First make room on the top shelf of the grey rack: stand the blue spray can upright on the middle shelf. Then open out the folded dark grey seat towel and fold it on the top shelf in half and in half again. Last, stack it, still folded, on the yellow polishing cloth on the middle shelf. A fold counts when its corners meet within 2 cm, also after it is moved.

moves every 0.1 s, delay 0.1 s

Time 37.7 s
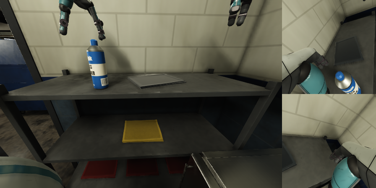C523 R574471340500600500567500574119t521486652i530630654m506630655e605471231 L444479360501600500432501426119t521514652i530370654m506370654e350490288 E542523

hold
R496500500501499501500t500503501i500497501m500496500 L500494501
R490501501502498504500t500504501i500495501m500495500 L500484504
R482503502503497507500t500505501m500495500 L500473507
R475504502505496510500t500504501i500496500m500495500 L501466510
R468505503506495513500t500504501i500499500m500499500 L503466517
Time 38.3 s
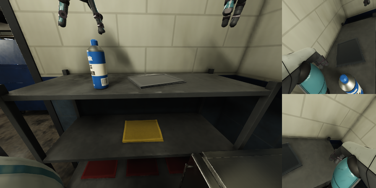C523 R568472341493600504565502576113t521491653i530624655m506625654e606473232 L444471362501600500432501427119t521514652i530370654m506370654e353485289 E542523

R464505503507494515500t500509502i500495501m500497500 L504471526
R461506504508493516500t500501500i500499500m500499500e512518504 L506479533
R460507505508493517500t500503500i500497500m500498500e512519505 L507486538
R460507505507493517500t500496499i500502499m500499500e511521507 L507490539
R461507504507493517500m500501500 L506492539
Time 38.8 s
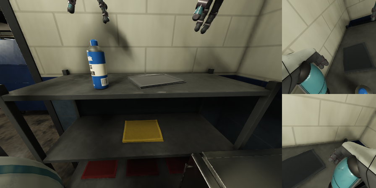C523 R547474343466593515554507584104t522497654i530620655m506622654e611481235 L446458377501600500432500427119t521514652i530370654m506370654e365473294 E542523

R460506504508494517500t500497499m500501500 L506493533
R461506504508494517500 L505495524
R460507504508493516500 L502496513
R460507504508493516500
R459507505508493517500e506530513 L499500500
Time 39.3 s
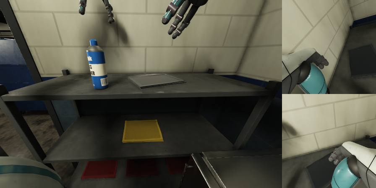C523 R525477346440577521542508591108t521494653i530622654m506623654e615494240 L449455390501600500432500427119t521514652i530370654m506370654e374467301 E542523

R459508505508493517500 Le500498497
R459509506508493517500
R460508506508493517500
R461509506507493517500
R461511506507494516500
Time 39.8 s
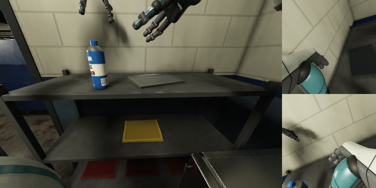C523 R502480349418553522528504596108t522493653i530622654m506623654e616510249 L449455390501600500432501426119t521514652i530370654m506370654e374467301 E542523

R461516506507495514500
R461523505505496511500 L500500500
R465530505503497507500e490527517
R470536506e492522513
R477533505e491518512
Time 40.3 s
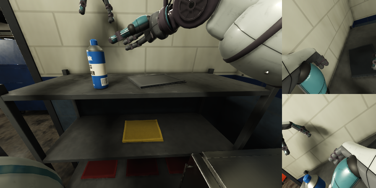C523 R482490352408535519520500598108t522493653i530622654m506623654e612527260 L449455390501600500432501426119t521514652i530370654m506370654e375466300 E542523

R484525503e494513508
R491515501
R496506500
hold
hold
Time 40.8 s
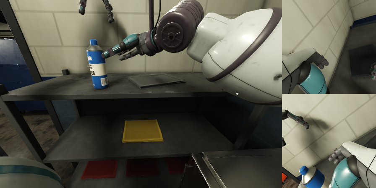C523 R476499353408534519520500598108t522493653i530622654m506623654e609533264 L449455390501600500432501426119t521514652i530370654m506370654e375466301 E542523

R490504503t500503500i500497500m500498500
R479508505t500506500i500494500m500495500
R469512507m500495500
R465513507t500502500i500499500m500499500e477501519
R463513507t500505501i500496501m500498500e478496517
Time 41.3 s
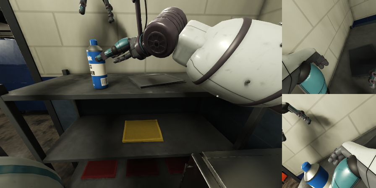C523 R467503355408535518520500598098t522499653i530617654m506618654e604534268 L449455390501600500432501426119t521514652i530370654m506370654e375466301 E542523

R464513507t500501500i500499500m500498500e481482512
R465513507e482471509
R466513507e482465506
R472511506i500501500e483467504
R479509504e487474502
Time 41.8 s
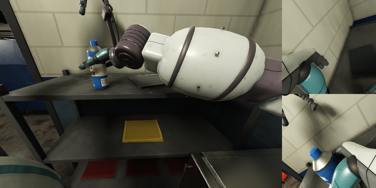C523 R448510359408534518519500598095t522500653i530616654m506616654e593524275 L449455390501600500432501426119t521514652i530370654m506370654e374467301 E542523

R490504502e492485501
Re498495500
R501500500
hold
Rt500502500i500498500m500498500
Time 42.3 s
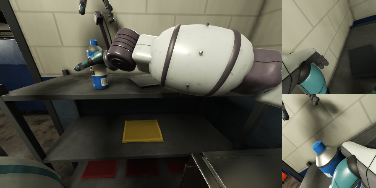C523 R444512360408534519520500598095t522500653i530616655m506616654e590517276 L449455390501600500432501426119t521514652i530370654m506370654e374467301 E542523

Rt500505500i500495500m500495500
Rt500505500i500495500m500495500
Rt499505500i500495500m500495500
Rt499505500i500495500m500495500
Rt500505500i500495500m500495500
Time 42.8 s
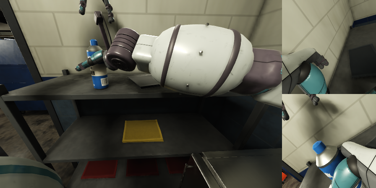C523 R444512360408534519520500598084t521506653i530610655m506610654e590517276 L449455390501600500432501426119t521514652i530370654m506370654e374467301 E542523

Rt500505500i500495500m500495500
Rt500504500i500495500m500495500
Rt500504500i500495500m500495500
Rt500504500i500495500m500495500
Rt500504500i500495500m500495500
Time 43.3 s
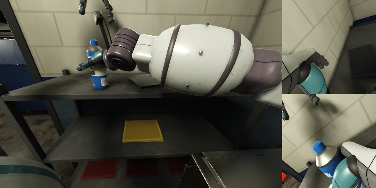C523 R444512360408534519520500598069t521513653i530602655m506602654e590517276 L449455390501600500432501426119t521514652i530370654m506370654e374467301 E542523

Rt500504500i500495500m500495500
Rt500504500i500495500m500495500
Rt500504500i500501500m500495500
Rt500504500i500502500m500495500
Rt500504500m500495500
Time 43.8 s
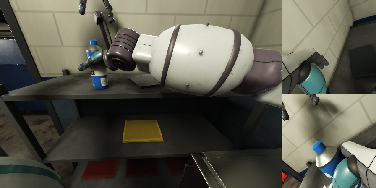C523 R444512360408534518520500598057t521519653i530597655m506595655e590517275 L449455390501600500432501426119t521514652i530370654m506370654e374467301 E542523

Rt500504500m500495500
Rt500504500m500495500
Rt500504500m500495500
Rt500504500m500495500
Rt500504500m500495500
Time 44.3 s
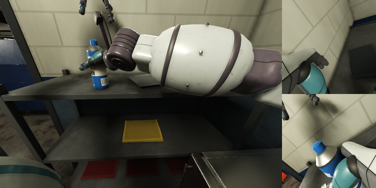C523 R444512360408534519520500598048t521524653i530599655m506587655e590517276 L449455390501600500432501426119t521514652i530370654m506370654e374467301 E542523

Rt500504500m500495500
Rt500504500m500495500
Rt500504500m500495500
Rt500504500m500495500
Rt500504500m500495500
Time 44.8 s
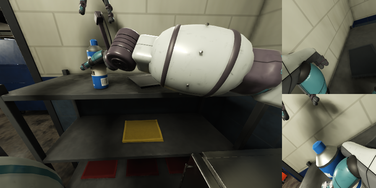C523 R444512360408534518520500598038t522530653i530599655m506579655e590517276 L449455390501600500432501426119t521514652i530370654m506370654e374467301 E542523

Rt500504500m500495500
Rt500504500m499500500
Rt500504499i500497500m500498499
Rt501514496i500490499m500495497
Rt502523493i500483498m500491496
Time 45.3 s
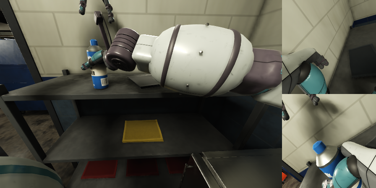C523 R444512360408534519520500598031t522535653i530597655m506576655e590517276 L449455390501600500432501426119t521514652i530370654m506370654e374467301 E542523

Rt502523492i500485497m500490496
Rt502521494i500488498m501490497
Ri500492499
Rt501519495
hold
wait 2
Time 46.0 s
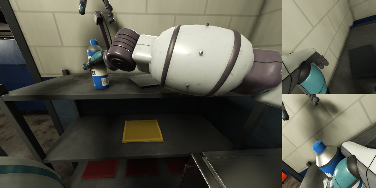C523 R444512360408534519520500598019t522540651i530588653m507572653e590517276 L449455390501600500432501426119t521514652i530370654m506370654e374467301 E542523

hold
hold
R500489496e500475492
R500477491
R502472479
R505477467
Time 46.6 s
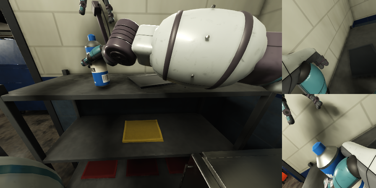C523 R444506357408534519520500598017t521541651i530587653m507571653e590510273 L449455390501600500432501426119t521514652i530370654m506370654e374467300 E542523

R509483456
R511490448e521492481
R511495445t504519494e521491479
R508500445e519491480
R504511448e515500487
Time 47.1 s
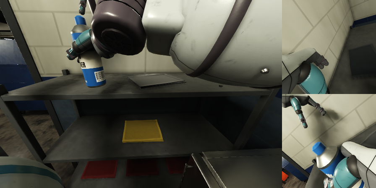C523 R448500332408534519521500598017t521541651i530587653m507571653e599505265 L449455390501600500432501426119t521514652i530370654m506370654e374466301 E542523

R500525455e511510495
R495539470e505522506
R491549484e498530514
R488554494499498499500e495538518
R486555498e492541519
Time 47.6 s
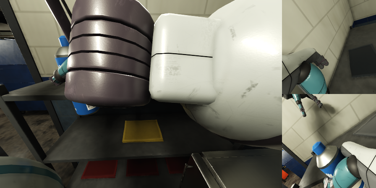C523 R446518315408534519520500598017t522541651i530587653m507570653e603514265 L449455390501600500432501426119t521514652i530370654m506370654e374467301 E542523

R486554499500498499500e490542517 Le501502500
R487554499e491542515
R487553499500499499500e490542513
R487554498e488545512
R487554499500499500500e489547509
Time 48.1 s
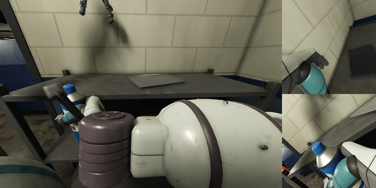C523 R439548315407534516517500598017t522541650i530587653m507570653e598538274 L449456390501600500432501426119t521514652i530370654m506370654e374467301 E542523

R487553500e490546506
R488553500500499499500e488543503
R487553499e488543502
R488551503499499499500e488551497
R488548508e489569489
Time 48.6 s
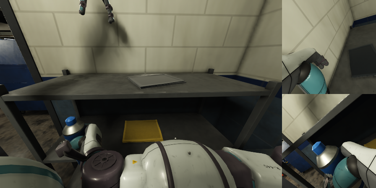C523 R432576315407534515516500599017t522541650i530587653m507570653e592564276 L449455390501600500432501426119t521514652i530370654m506370654e374467301 E542523

R490543519e485576483
R491538531e482571480
R493527543e479557483
R495517551e477543488
R497510555500500500500e480520499
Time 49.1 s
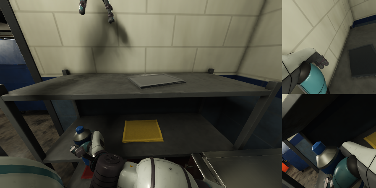C523 R427596330407534514515501599017t522541650i530587653m507570653e583599268 L449455390501600500432501426119t521514652i530370654m506370654e374467301 E542523

R498506556e485497510
R499505555e488486516
R499506551e487484516
R499510540e488490512
R500514528e490498506
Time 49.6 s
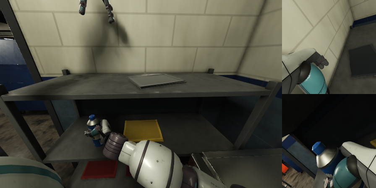C523 R426602357407534513514501599017t522541650i530587653m507570653e574601272 L449455390501600500432501426119t521514652i530370654m506370654e374467301 E542523

R500519518e492506501
R500518512t504518495i500493499e493508499
R501512507e496505498
Re499501499
R501499500e500499500
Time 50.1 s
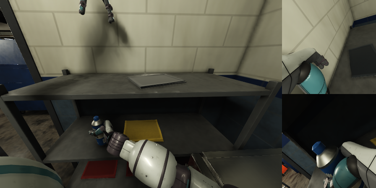C523 R426610365407534513514501599017t522541651i530587652m507570653e570603273 L449455390501600500432501426119t521514652i530370654m506370654e375467301 E542523

R500499499e500499501
Re501498501
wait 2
R500500500e500499501
R500503500e500500500
R500504500e500501499
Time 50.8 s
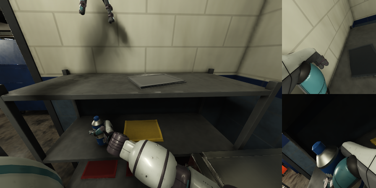C523 R426610365407534514515501599017t522541651i530586652m507570653e570603273 L449455390501600500432501426119t521514652i530370654m506370654e374467301 E542523

R500504500e500501499
R500504500e500501499
R501505500e500501499
R500499500
hold
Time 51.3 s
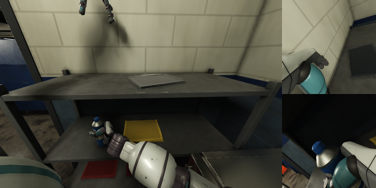C523 R426612365407534514515500599017t523541651i530586652m507570653e570604272 L449455390501600500432501426119t521514652i530370654m506370654e374467301 E542523

R499499500
hold
hold
hold
R500500500501500500500t501512497i500496500m500496498
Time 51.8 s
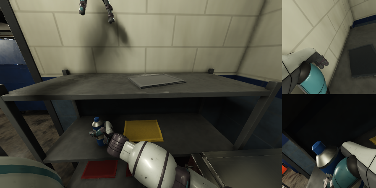C523 R426612365407534514515501599017t523541651i530586652m507570653e570604272 L449455390501600500432501426119t521514652i530370654m506370654e374467301 E542523

Rt500503500i500499500m500499500
Rt500499500i500501500m500501500
hold
R500500500t501501499m500501500
Ri500501500m500501500
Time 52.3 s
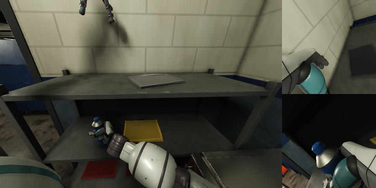C523 R426612365407534514515500599022t522537651i530588653m507571653e570605272 L449455390501600500432501426119t521514652i530370654m506370654e374467301 E542523

Rt501499500i500503500m500504500
Rt500491501i500510501m500511500
Rt499483502i500516502m500516501
Rt499480501i500520501m499517501
Rt499485501i500518500m499518501
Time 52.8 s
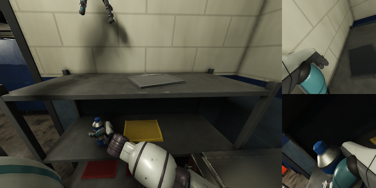C523 R426612365407534514515500599041t523529652i530599654m507582653e570605272 L449455390501600500432501426119t521514652i530370654m506370654e374467301 E542523

Rt499488501i500513500m499518501
Rt500490500i500508500m500516500
Rt500489500i500506500m500513500
Rt500489500i500504501m500511500
Rt500489500i500505501m500511500
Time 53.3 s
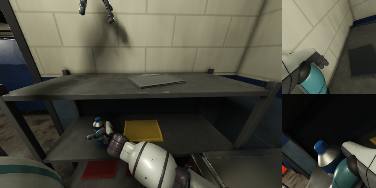C523 R426612365407534514515500599086t522508653i530620654m506609654e570605272 L449455390501600500432501426119t521514652i530370654m506370654e374467301 E542523

Rt500492500m500508500
Ri500505499m500505500
Ri500505498
Ri500505498
hold
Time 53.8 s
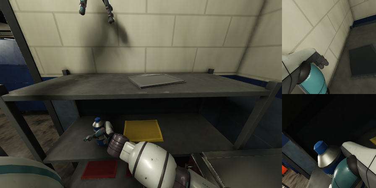C523 R426612365407534514515500599108t521496653i530628654m506620654e570605272 L449455390501600500432501426119t521514652i530370654m506370654e374467301 E542523

hold
Ri500505498
Ri500506498
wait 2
Ri500499500
R502498499i500497501
